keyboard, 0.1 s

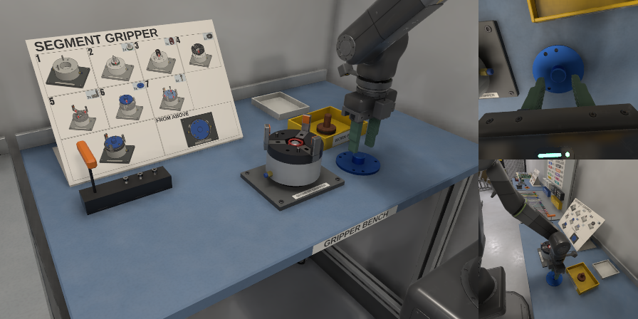R 276 406 758, 0 100 0, 84 0 54, 42. Base. Camera 459, 1 51 86, 100 -1 0

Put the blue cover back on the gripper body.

> d1 f9 w1
